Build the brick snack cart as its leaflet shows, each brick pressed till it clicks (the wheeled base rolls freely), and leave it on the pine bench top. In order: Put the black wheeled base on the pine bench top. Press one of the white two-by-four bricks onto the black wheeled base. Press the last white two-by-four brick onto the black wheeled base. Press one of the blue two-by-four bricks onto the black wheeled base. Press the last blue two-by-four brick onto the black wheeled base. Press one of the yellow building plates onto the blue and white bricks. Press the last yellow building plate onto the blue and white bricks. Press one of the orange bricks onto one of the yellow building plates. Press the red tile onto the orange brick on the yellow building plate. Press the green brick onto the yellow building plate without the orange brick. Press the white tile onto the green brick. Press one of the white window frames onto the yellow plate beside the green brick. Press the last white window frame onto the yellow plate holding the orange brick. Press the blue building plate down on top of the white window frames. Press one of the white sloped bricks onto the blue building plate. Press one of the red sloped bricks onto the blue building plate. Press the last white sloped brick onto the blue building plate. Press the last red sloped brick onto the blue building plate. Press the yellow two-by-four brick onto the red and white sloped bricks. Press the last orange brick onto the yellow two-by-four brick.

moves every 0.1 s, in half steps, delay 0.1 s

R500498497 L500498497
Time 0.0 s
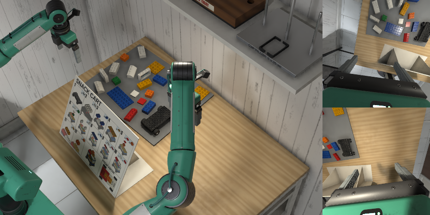C551 R495820500500600500572500431110e486805416 L380820582500600500572500431110e303806550

hold
R499500496
R499500496e503500503 Le503498503
Re504498502
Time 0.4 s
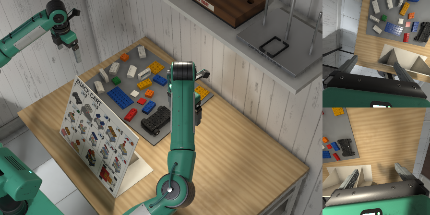C551 R495820500500600500572500431110e486805416 L380820582500600500572500431110e303806550

Re504496502 Le500492503
Re506494500 Le498492504
Re507492499 Le498490504
R500500497e507492499 L499500496e498490504
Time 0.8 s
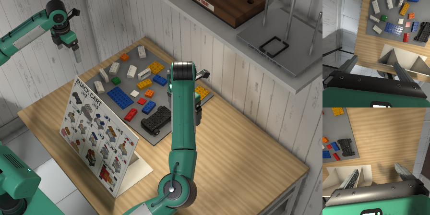C551 R495820500500600500573500431110e488803415 L380820582500600500572500431110e301803550

Re507492499 Le497488506
Re509490497 Le497486506
Re511486498 L500498497e497484506
Re511486498 Le497482506
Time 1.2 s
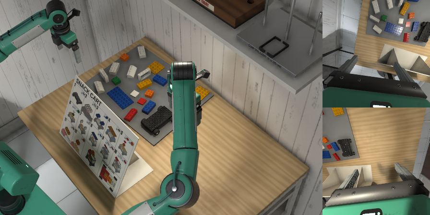C551 R495820500500600500572500431110e489801414 L380820582500600500572500431110e300801551

Re510486496 Le497480506
Re510484496 Le494480505
Re511484498 Le495478507
Re511482498 Le495476507
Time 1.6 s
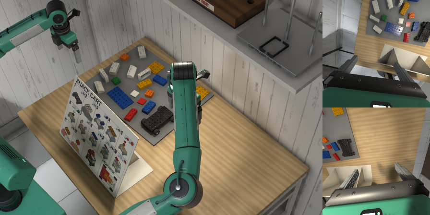C551 R495820500500600500572500431110e492797412 L380820582500600500572500431110e298797552

Re510480496 Le495476507
Re510480496 Le494476505
Re509480497 Le496474504
Re509482497 L500498497e497476506
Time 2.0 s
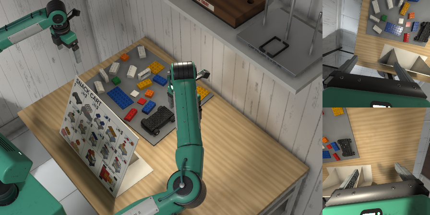C551 R495820500500600500572500431110e495792410 L380820582500600500572500431110e295790553

Re509482497 Le497476506
Re509480497 Le497474506
Re507480499 Le498472504
Re507480499 Le498474504
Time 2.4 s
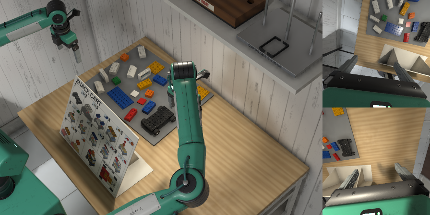C551 R495820500500600500572500431110e496788409 L380820582500600500572500431110e294786554

Re507480499 Le498474504
Re506480500 Le500472506
Re506478500 Le501472504
Re506480500 Le501474504
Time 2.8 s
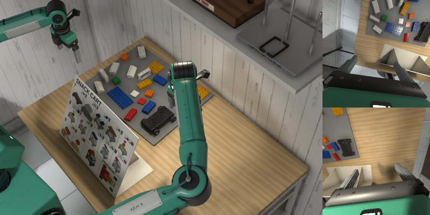C551 R495820500500600500572500431110e498782408 L380820582500600500572500431110e292779555

Re506480500 Le501472504
Re504478502 Le501470504
Re504478502 Le501470504
Re504478502 Le503470503
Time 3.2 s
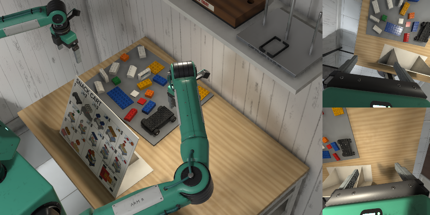C551 R495820500500600500572500431110e499778407 L380820582500600500572500431110e291774555

Re504478502 Le503472503
Re503480503 Le504472504
Re503480503 Le504470504
Re503482503 L500496497e506474503
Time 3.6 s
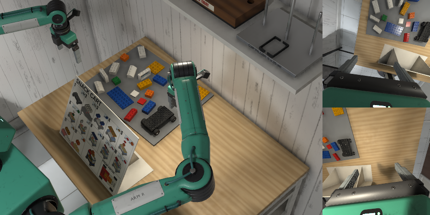C551 R495820500500600500572500431110e500772407 L380820582500600500572500431110e291766556

Re500484503 Le506480503
R500496497e500486503 Le506482503
Re501488504 Le506482503
hold
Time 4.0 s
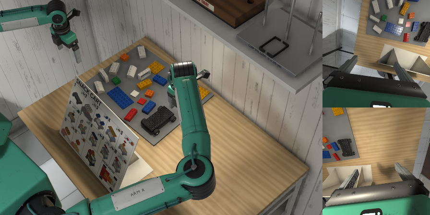C551 R495820500500600500572500431110e501769406 L380820582500600500572500431110e290762556

Re498492504 L499496496e508486503
Re498492504 Le507486502
Re498492504 Le507488502
Re498496504 Le508494503
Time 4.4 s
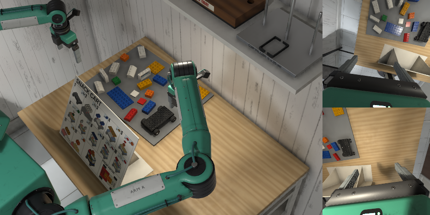C551 R495820500500600500572500431110e501767406 L380820582500600500572500431110e290760556

hold
hold
hold
L500496497
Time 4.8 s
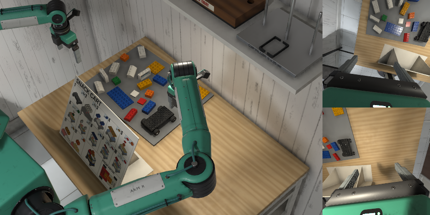C551 R495820500500600500572500431110e501766406 L380820582500600500572500431110e290759556

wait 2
E509504
E533517
E565534
E595550
E609557
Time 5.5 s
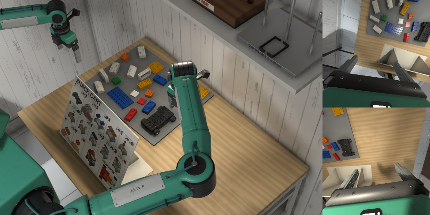C551 R495820500500600500572500431110e501766406 L380820582500600500572500431110e290759556

E602553
E576539
hold
hold
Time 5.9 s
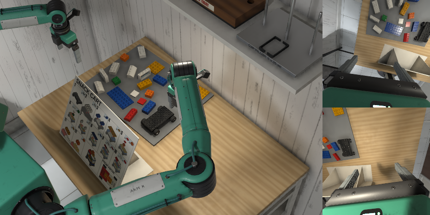C551 R495820500500600500572500431110e501766406 L380820582500600500572500431110e290759556

hold
hold
hold
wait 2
B502502497
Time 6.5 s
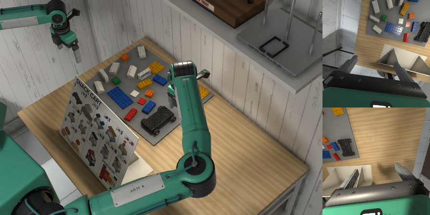C551 R495820500500600500572500431110e501766406 L380820582500600500572500431110e290759556

B509508490
R500498498 B519517480
B529525469
B537531460
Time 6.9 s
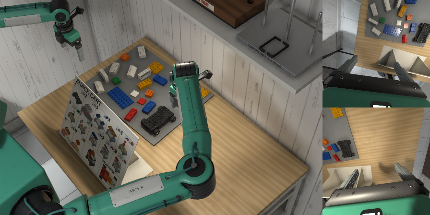C551 R499819500500600500569500428110e501766408 L388819587500600500569500428110e300759569

B543536454
B547539449
B549541446
B549541447
